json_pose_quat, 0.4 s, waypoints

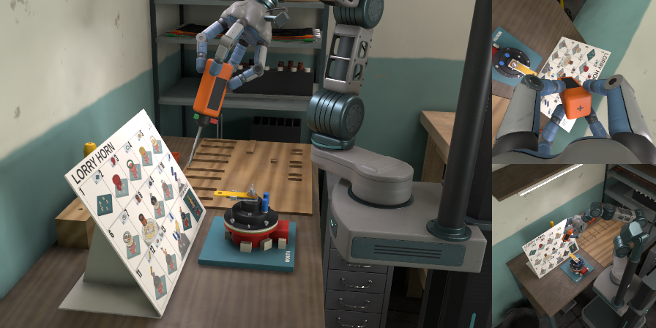R 431 160 386, 44 45 -78, 90 -18 40, 49, tips 0 -33 156, 34 0 157, 0 35 157, -35 0 157. Base. Camera 260 1147 582, 11 -93 -36, -99 -12 2
{"arm": {"position": [0.431, 0.160, 0.386], "rotation": [0.016, -0.694, -0.639, -0.331], "gripper": 0.049, "thumb": [0.000, -0.033, 0.156], "index": [0.034, 0.000, 0.157], "middle": [0.000, 0.035, 0.157], "ring": [-0.035, 0.000, 0.157]}, "base": [0.000, 0.000, 0.000]}

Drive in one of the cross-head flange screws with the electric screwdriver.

{"arm": {"position": [0.399, 0.183, 0.323], "rotation": [0.036, -0.650, -0.721, -0.238], "gripper": 0.034, "thumb": [0.000, -0.004, 0.143], "index": [-0.012, 0.001, 0.128], "middle": [-0.001, -0.012, 0.126], "ring": [0.012, 0.001, 0.126]}}
